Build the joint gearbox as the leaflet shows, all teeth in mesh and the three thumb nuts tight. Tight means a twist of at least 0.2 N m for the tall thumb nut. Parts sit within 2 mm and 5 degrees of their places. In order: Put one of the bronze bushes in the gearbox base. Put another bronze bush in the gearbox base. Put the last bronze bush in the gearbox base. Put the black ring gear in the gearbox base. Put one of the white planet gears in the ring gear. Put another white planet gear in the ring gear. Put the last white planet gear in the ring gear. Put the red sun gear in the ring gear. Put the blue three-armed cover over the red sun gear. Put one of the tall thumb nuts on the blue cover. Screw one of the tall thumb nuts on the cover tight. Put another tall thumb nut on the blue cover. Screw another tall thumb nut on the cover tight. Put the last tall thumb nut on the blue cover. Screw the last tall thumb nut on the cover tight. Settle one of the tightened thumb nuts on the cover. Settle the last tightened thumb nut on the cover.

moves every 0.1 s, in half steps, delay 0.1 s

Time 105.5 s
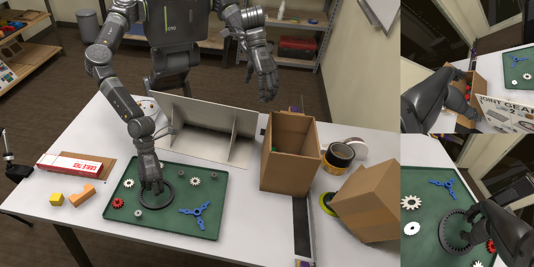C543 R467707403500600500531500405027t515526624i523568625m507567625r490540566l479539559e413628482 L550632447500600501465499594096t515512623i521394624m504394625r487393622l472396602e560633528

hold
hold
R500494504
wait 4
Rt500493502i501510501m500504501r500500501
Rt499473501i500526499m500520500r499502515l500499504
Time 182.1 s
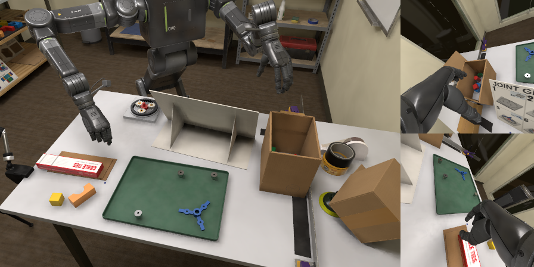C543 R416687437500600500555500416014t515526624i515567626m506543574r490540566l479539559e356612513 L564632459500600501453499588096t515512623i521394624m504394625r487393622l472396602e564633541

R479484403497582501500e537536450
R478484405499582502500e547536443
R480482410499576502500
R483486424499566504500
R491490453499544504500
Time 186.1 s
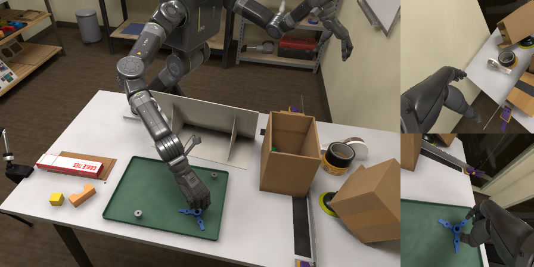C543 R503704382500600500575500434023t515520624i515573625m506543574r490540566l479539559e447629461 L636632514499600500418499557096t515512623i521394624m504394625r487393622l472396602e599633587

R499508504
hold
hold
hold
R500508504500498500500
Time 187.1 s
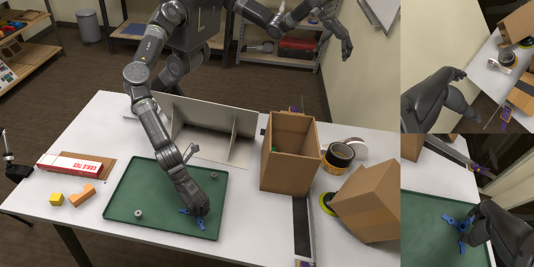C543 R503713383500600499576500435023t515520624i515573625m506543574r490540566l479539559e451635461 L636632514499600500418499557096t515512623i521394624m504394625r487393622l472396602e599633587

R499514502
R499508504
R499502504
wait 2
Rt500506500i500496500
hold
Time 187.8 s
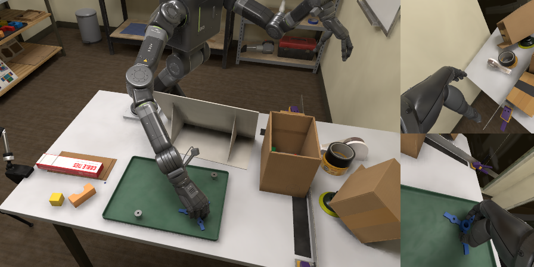C543 R503715383500600500576500435023t515520624i515573625m506543574r490540566l479539559e452636462 L636632514499600500418499557096t515512623i521394624m504394625r487393622l472396602e599633587

hold
Rt500504500i500497500
Rt500504500i500497500
Ri499497500
Rt499500500i499496500
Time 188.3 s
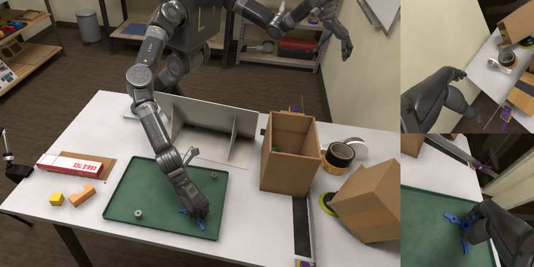C543 R503715383500600500576500435013t516528625i516569625m506543574r490540566l479539559e452636462 L636632514499600500418499557096t515512623i521394624m504394625r487393622l472396602e599633587

Rt500503499i500497499m500500499
Rt500506498i501495498m500500497r500500497l500500498
Rt500507498i501496499m500500497l501500497
Rt500507498i500495499m500500497r500500497
Rt500506499m500500497r500500497l501501498
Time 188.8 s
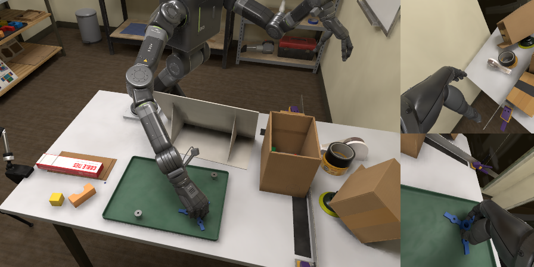C543 R503716383500600500576500435012t515529624i515568625m506543571r490540563l479539557e452636462 L636632514499600500418499557096t515512623i521394624m504394625r487393622l472396602e599633587

Ri501494499m500500497l500500498
R499496502t501506499i501493499m500500497r500500497l500500498
Rm500500497r500501498l500500498
Rm500500497r500501498l500501498
R500492504t501507499m500501498r500501498
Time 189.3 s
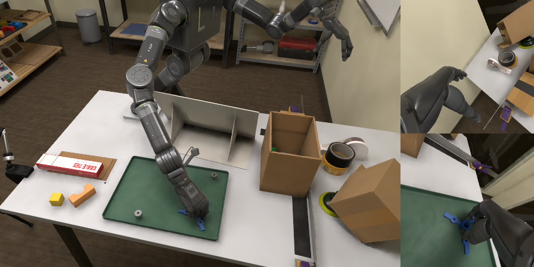C543 R503715383500600500576500435011t515529624i515568625m506543567r490541559l479540554e452636462 L636632514499600500418499557096t515512623i521394624m504394625r487393622l472396602e599633587

R499476504m500501498r500501498l500501499
R499450504500498500500t500508498i501492498l500501499
R496414509500494500500t500509498m500501499r500501499l500501499
R491388522500488500500m500501499r500501499l500501499e442432498
R476384553500480500500i501491498
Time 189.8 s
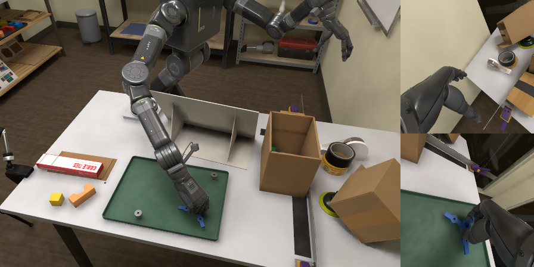C543 R503705383500600500577500436012t515529624i515567625m506545564r490542557l478541552e444628461 L636632514499600500418499557096t515512623i521394624m504394625r487393622l472396602e599633587

R462396588500470500500t501510498i501490498m500500499
R455410611502462501500t501511497i501489497r499501499
R452414619503460499500i502489497
R454418619503460499500
R453422617503460499500e430414556
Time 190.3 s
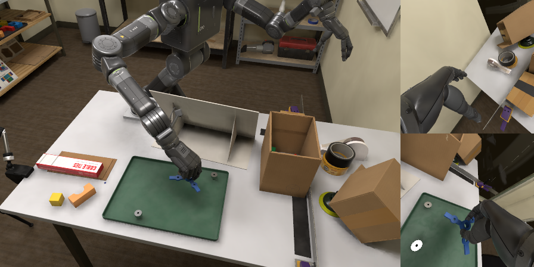C543 R493682405500600499591500458011t515530624i515567625m506545563r489543556l478542551e422605470 L636632514499600500418499557096t515512623i521394624m504394625r487393622l472396602e599633587

R457430606502462501500
R463440591503468499500
R479462558503480499500
hold
hold
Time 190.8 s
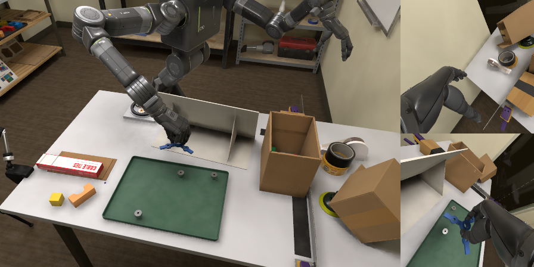C543 R485669425500600499598500481011t515530624i516567625m506545563r489543556l478542551e412593480 L636632514499600500418499557096t515512623i521394624m504394625r487393622l472396602e599633587

hold
hold
hold
B499500499
B496499493
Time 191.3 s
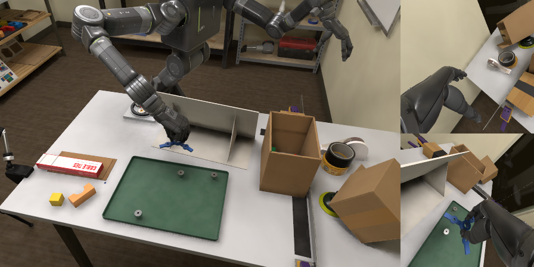C543 R486670425500600500598500482011t515530624i516567625m506545563r489543556l478542551e412594480 L636632514499600500418499557096t515512623i521394624m504394625r487393622l472396602e599633587

B490499480
B483498465
B475497452
R493494506 B469496441
B464496432
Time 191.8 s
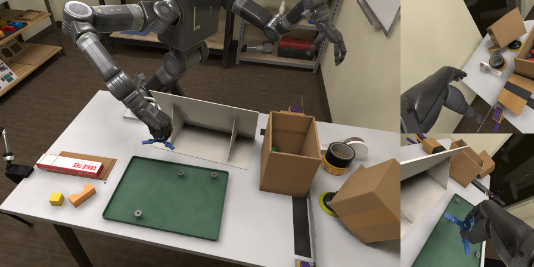C543 R461670431500600500596500471011t515530624i516567625m506545563r489543556l478542551e390593497 L620632503499600500425499566096t515512623i521394624m504394625r487393622l472396602e589633578

Rt502512497 B462497426
B460497424
B461497424
B462497426
B466497433
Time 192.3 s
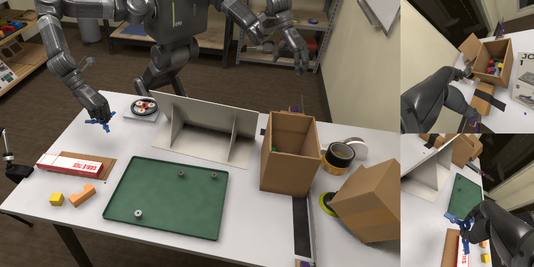C543 R404669457500600500584500446011t516530624i516567625m506545563r489543556l478542551e353594540 L577632484500600501445499583096t515512623i521394624m504394625r487393622l472396602e567633565

B470497442
B476497454
B483498467
B491499482
hold
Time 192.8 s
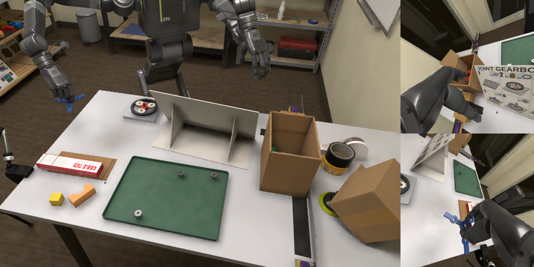C543 R371669483500600499574499433011t516530624i516567625m506545563r489543556l478542551e338594568 L547631479500600500460500592096t515512623i521394624m504394625r487393622l472396602e554633560

hold
hold
hold
hold
hold
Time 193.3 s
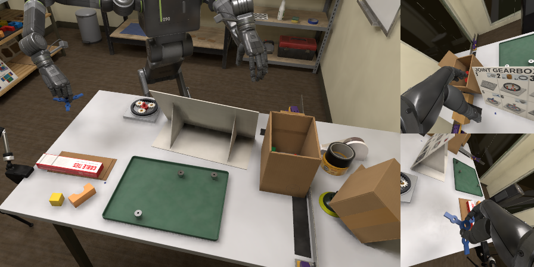C543 R371670482500600500574500432011t516530624i516567625m506545563r489543556l478542551e338594568 L547632478500600501461499592096t515512623i521394624m504394625r487393622l472396602e553633560

hold
hold
R519504512500488500500
R536514528500474500500
R567526547500456500500
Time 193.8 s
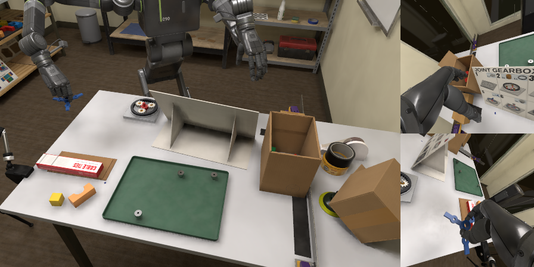C543 R373670483500600500576500436011t516530624i516567625m506545563r489543556l478542551e338594568 L547632478500600501461499592096t515512623i521394624m504394625r487393622l472396602e553633560

R588532559500442500500
R606540573500430500500
R613544578500424500500
R614546580500422500500
R616548581500420500500
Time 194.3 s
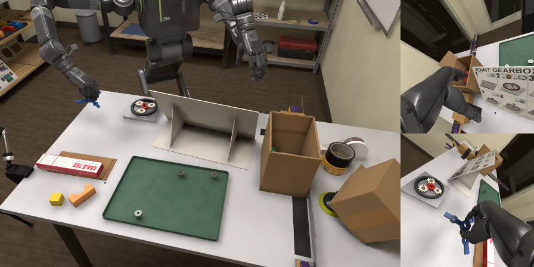C543 R395680498500600500598500482011t516530624i516567625m506545563r489543556l478542551e339600561 L547632478500600501461499592096t515512623i521394624m504394625r487393622l472396602e553633560

R618550582500420500500
R617550579500422500500
R617548579500422500500
R615546579501422498500
R603544572501430498500
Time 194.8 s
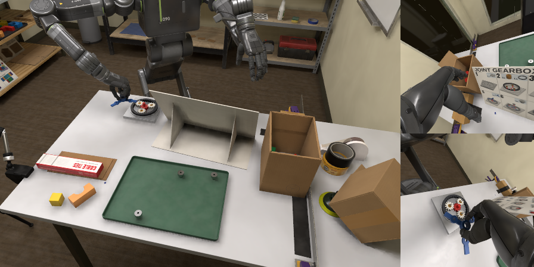C543 R423692517500600499589501546011t516530624i516567625m506545563r489543556l478542551e347617544 L547632478500600501461499592096t515512623i521394624m504394625r487393622l472396602e553633560

R584542560500442500500
R553536539500462500500
R528528522500480500500
R508520507
R502510505500498500500
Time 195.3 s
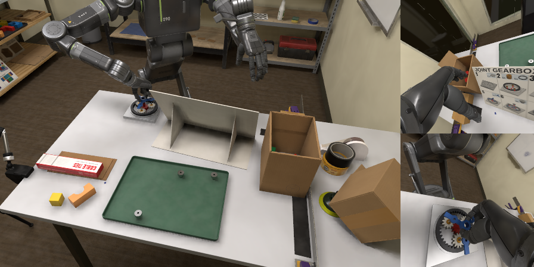C543 R438701527500600500567500574011t516530624i516567625m506545563r489543556l478542551e357630535 L547632478500600501461499592096t515512623i521394624m504394625r487393622l472396602e553633560

R499504502
hold
hold
hold
R501496503498500499500
hold
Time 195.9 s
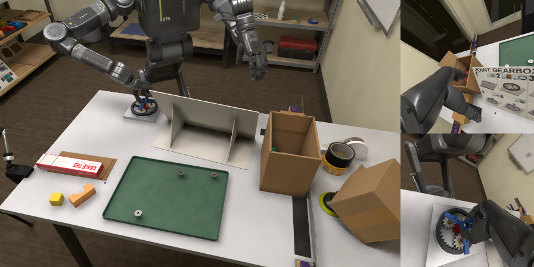C543 R438703527500600500567500574011t516530624i516567625m506545563r489543556l478542551e357630535 L547632478500600501461499592096t515512623i521394624m504394625r487393622l472396602e553633560

R499498502496502499500
R499502502
R499504502
R501506503
R501506503
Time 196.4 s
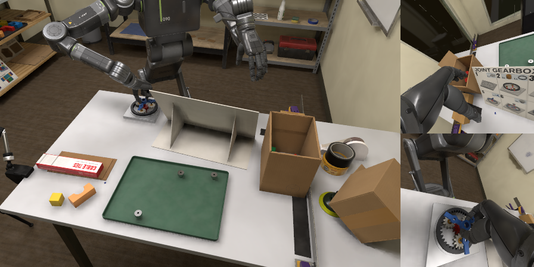C543 R437703527501600498568501574011t516530624i516567625m506545563r489543556l478542551e356630536 L547632478500600501461499592096t515512623i521394624m504394625r487393622l472396602e553633560

R501506503
R501504503
R501506503
R501508503
R501510503
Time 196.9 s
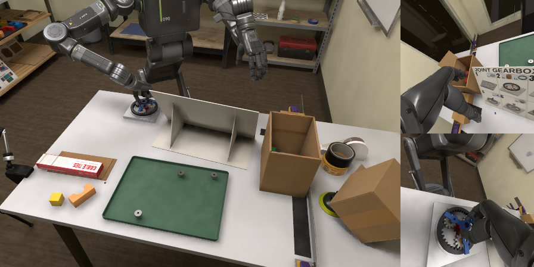C543 R437705527501600498568501574011t516530624i516567625m506545563r489543556l478542551e357631536 L547632478500600501461499592096t515512623i521394624m504394625r487393622l472396602e553633560

R502508501
R501508503
R501508503
R501506503
R501496503
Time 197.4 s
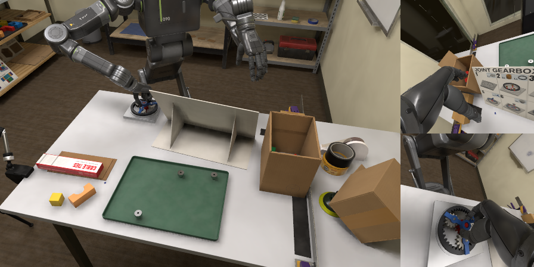C543 R438707527501600498568501574011t516530624i516566625m506545563r489543556l478542551e357632535 L547632478500600501461499592096t515512623i521394624m504394625r487393622l472396602e553633560

hold
hold
hold
hold
hold
R501498503
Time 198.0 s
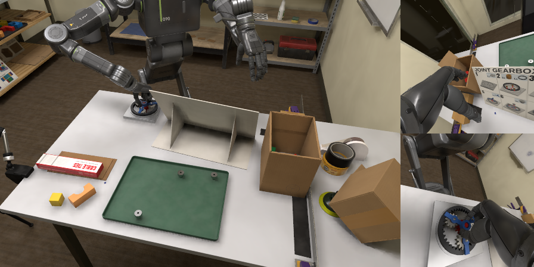C543 R438707527501600498568501574011t516530624i516566625m506545563r489543556l478542551e357632535 L547632478500600501461499592096t515512623i521394624m504394625r487393622l472396602e553633560

R503500503
hold
R503502503
R501500503500498500500
hold
R499500502
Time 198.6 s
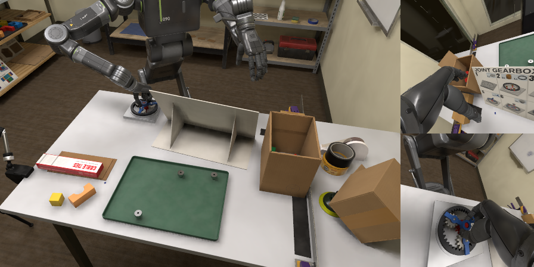C543 R438707527501600498567501574011t516529625i516566625m506545563r489543556l478542551e357632535 L547632478500600501461499592096t515512623i521394624m504394625r487393622l472396602e553633560

R500500500500502500500
R502500501500504500500
hold
hold
R501498503500498500500
hold
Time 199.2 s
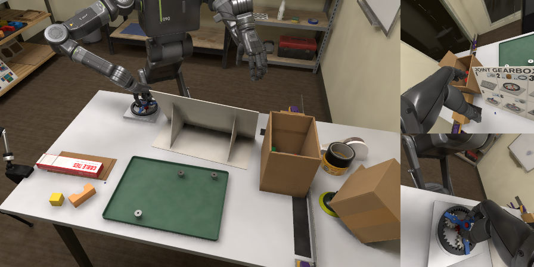C543 R438707527501600498568500573011t516530625i516566625m506545563r489543556l478542551e357632535 L547632478500600501461499592096t515512623i521394624m504394625r487393622l472396602e553633560

hold
Rt500512497
R501500503t500517495i501485496
R502504501
R502506501i502485496
R501498503
hold
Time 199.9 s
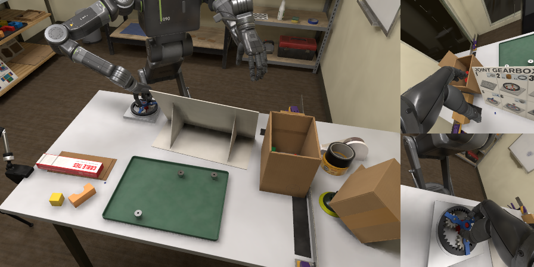C543 R437708528501600498567500574011t516530625i515566625m506545563r489543556l478542551e357632535 L546632478500600501461499592096t515512623i521394624m504394625r487393622l472396602e553633560

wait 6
R504498501
R504500501
hold
R501500503500498500500
hold
R499498502500500500500
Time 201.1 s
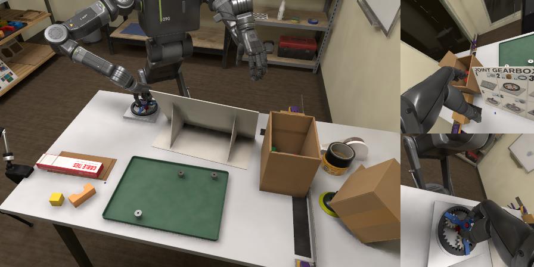C543 R437707528501600499567500574011t516529625i516566625m506545563r489543556l478542551e357632535 L546632478500600501461499592096t515512623i521394624m504394625r487393622l472396602e553633560

R500498500500502500500
R500500500500504500500
R503500499
R502500501500500500500
hold
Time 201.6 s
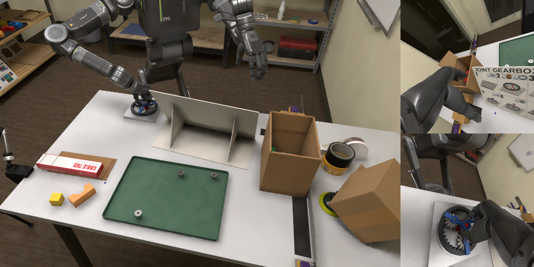C543 R437707527501600499568500573011t516530625i516566625m506545563r489543556l478542551e357632536 L547632478500600501461499592096t515512623i521394624m504394625r487393622l472396602e553633560

hold
R501500503
R501502503
R501504503
R501506503
R501508503
R501498503
hold
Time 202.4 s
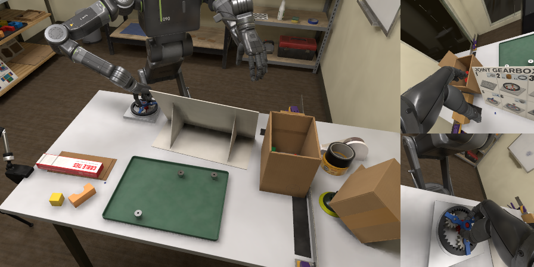C543 R437708528501600499568500573010t516530624i516566625m506545563r489543556l478542551e357632536 L547632478500600501461499592096t515512623i521394624m504394625r487393622l472396602e553633560

R502496501
hold
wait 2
R503498503
R502498505
R504500506
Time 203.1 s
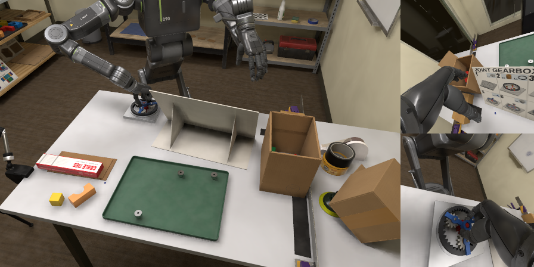C543 R437708528501600499568500574010t516530625i516565625m506545563r489543556l478542551e357632536 L547632478500600501461499592096t515512623i521394624m504394625r487393622l472396602e553633560

R502500505
hold
R499500504500498500500
R500500500
R501500498500500500500
R504498500500504500500
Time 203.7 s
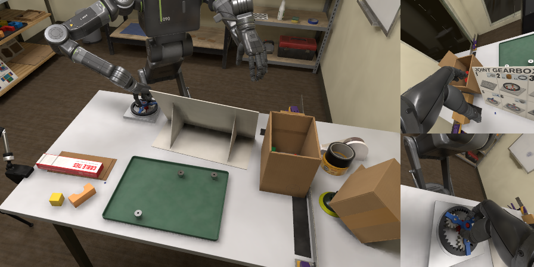C543 R437708528501600499567500574010t516530625i516565625m506545563r489543556l478542551e357632536 L547632478500600501461499592096t515512623i521394624m504394625r487393622l472396602e553633560

R506500502
R503500503
R503500503500498500500
hold
hold
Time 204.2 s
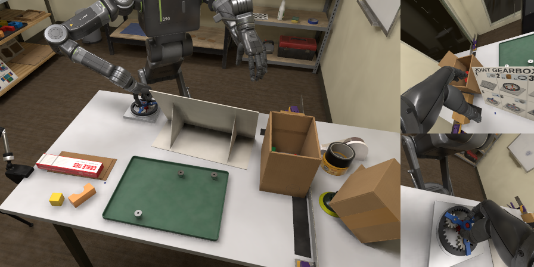C543 R437708528501600499568500573010t516530625i516565625m506545563r489543556l478542551e357632536 L546632478500600501461499592096t515512623i521394624m504394625r487393622l472396602e553633560

hold
R501500503
R499502502
R499504504
R499506504
R499508502
R501498503
R502496501
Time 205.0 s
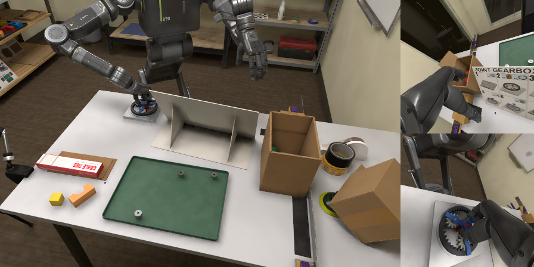C543 R437708528502600499568500573010t516530624i516565625m506545563r489543556l478542551e357632536 L547632478500600501461499592096t515512623i521394624m504394625r487393622l472396602e553633560

R502496501
hold
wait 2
R500498504
R501500507
hold
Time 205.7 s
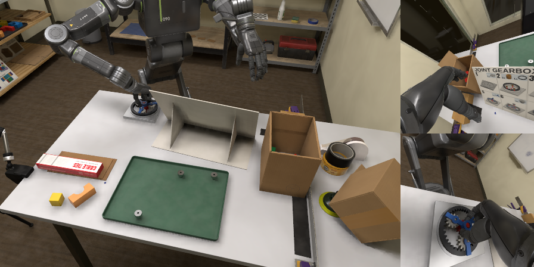C543 R437708528502600499568500573010t516530624i516565625m506545563r489543556l478542551e357632536 L547632478500600501461499592096t515512623i521394624m504394625r487393622l472396602e553633560

hold
R499500504500498500500
R499500502
R500500500
R503500499500502500500
R504500500500504500500
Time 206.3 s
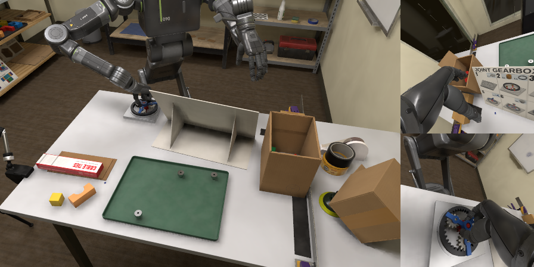C543 R437708528502600499567500574010t516530624i516565625m506545563r489543556l478542551e357632536 L547632478500600501461499592096t515512623i521394624m504394625r487393622l472396602e553633560

R505500504
R503500503
R501500503500498500500
hold
hold
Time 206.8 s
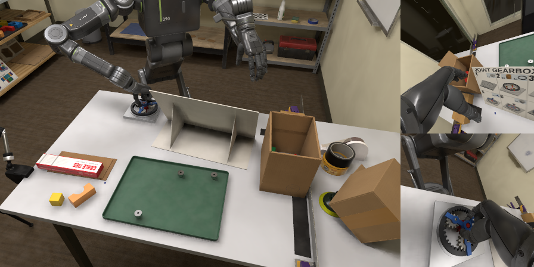C543 R437708528502600499568499573010t516530624i516565625m506545563r489543556l478542551e357632536 L546632478500600501461499592096t515512623i521394624m504394625r487393622l472396602e553633560

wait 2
R501502503
R499504504
R499506504
R499508504
R499510502
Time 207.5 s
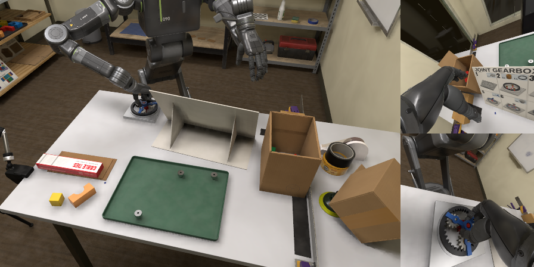C543 R437709528502600499568499573010t515530624i516565625m506545563r489543556l478542551e357632536 L547632478500600501461499592096t515512623i521394624m504394625r487393622l472396602e553633560

hold
R502496501
hold
hold
hold
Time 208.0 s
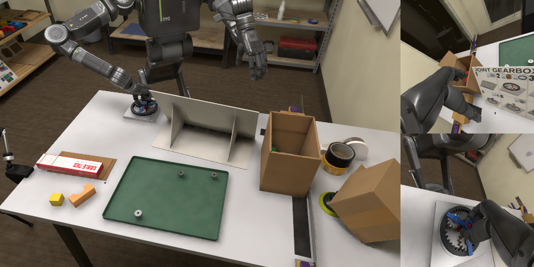C543 R437709528502600499568499573009t516531624i516565625m506545563r489543556l478542551e357632536 L546632478500600501461499592096t515512623i521394624m504394625r487393622l472396602e553633560

R501498503
hold
R503498503
R502500505
hold
R501500507
R500500504500498500500
R499500504
R500500500
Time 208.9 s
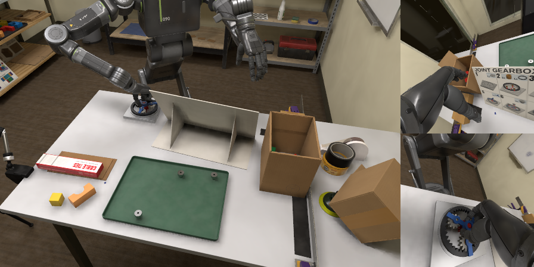C543 R437709528502600499567499574009t515530624i516565625m506545563r489543556l478542551e357632536 L547632478500600501461499592096t515512623i521394624m504394625r487393622l472396602e553633560

R501500496500502500500
R504500500
R506498502500504500500
hold
R501500503500500500500
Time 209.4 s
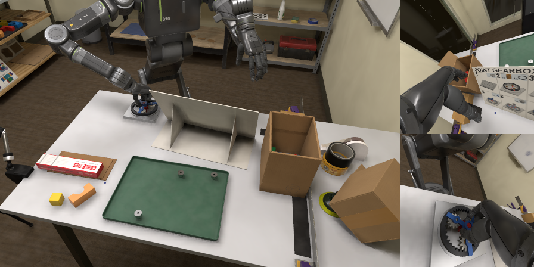C543 R437709528502600499569499573009t516530624i516565625m506545563r489543556l478542551e357632536 L546632478500600501461499592096t515512623i521394624m504394625r487393622l472396602e553633560

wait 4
R501502503
R501504503
R499506502
R499508502
R501498503
hold
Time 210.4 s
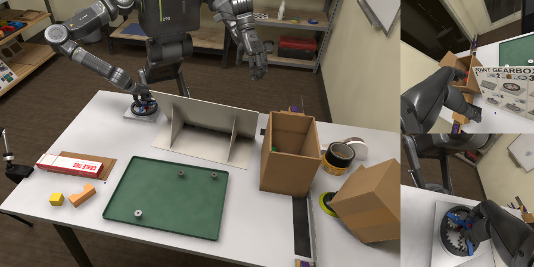C543 R437709528502600499568499573009t515531624i516565625m506545563r489543556l478542551e356632536 L547632479500600501461499592096t515512623i521394624m504394625r487393622l472396602e553633560

hold
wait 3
R503498503
R504498506
hold
R501500507
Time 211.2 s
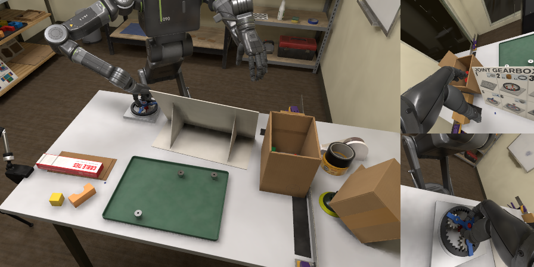C543 R437709528502600499568499573009t515530624i516564625m506545563r489543556l478542551e356632536 L546632478500600501461499592096t515512623i521394624m504394625r487393622l472396602e553633560

R499500504500498500500
hold
R499498497500500500500
R501500496500502500500
R505500498500504500500
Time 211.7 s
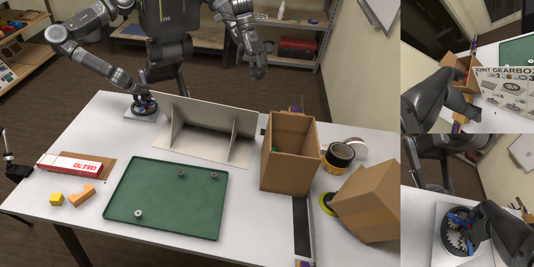C543 R437709528502600500568499573009t515531624i516565625m506545563r489543556l478542551e356632536 L547632478500600501461499592096t515512623i521394624m504394625r487393622l472396602e553633560

R507498503
R505498504500500500500
R502500505
hold
hold
hold
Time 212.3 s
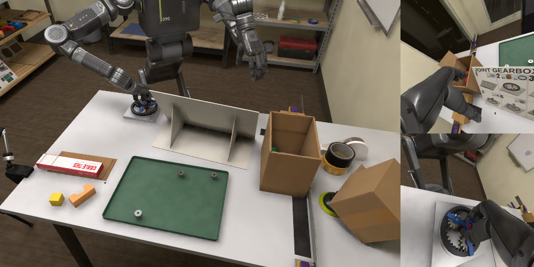C543 R437709528502600500569499573009t515531624i516565625m506545563r489543556l478542551e356632536 L547632478500600501461499592096t515512623i521394624m504394625r487393622l472396602e553633560

hold
R501502503
R499506502
hold
R501498503
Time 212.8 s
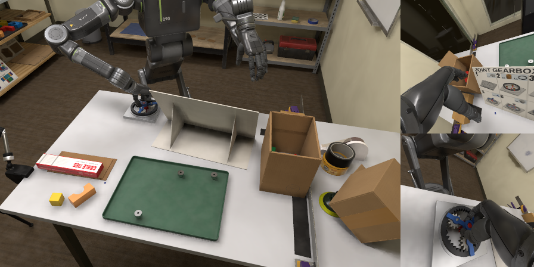C543 R437710528502600500569499573009t515531624i516565625m506545563r489543556l478542551e356633536 L547632478500600501461499592096t515512623i521394624m504394625r487393622l472396602e553633560

hold
hold
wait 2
R502498501t501512496i501489497
R502496501t500504499i500496499
R502494501t500499500i500501500
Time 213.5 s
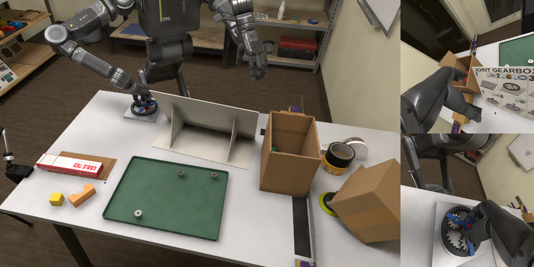C543 R437710528502600500569499573010t515530624i515565625m506545563r489543556l478542551e356633536 L547632478500600501461499592096t515512623i521394624m504394625r487393622l472396602e553633560

R501492503t500499500i500501500
R501486503t500499500i500502500
R501480503t500498500i500502500
R501466503t500493500i500505500m500499502r500499501l500499501
R501456503t500491500i500506500m500499505r500499505l500499504
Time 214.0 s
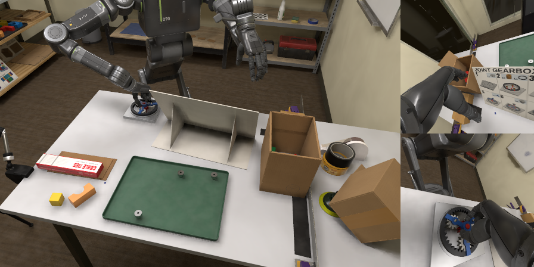C543 R437706528502600500569499573016t515526624i515569625m506545563r489543556l478542552e356631537 L547632478500600501461499592096t515512623i521394624m504394625r487393622l472396602e553633560

R500456500i500504500m500498507l500499504
R499466502t500497500m500499507r500499505l500499505
R501478503m500500506r500499505
R501488503r501499504l501499503
R502494501i500501500r501499503l501499502
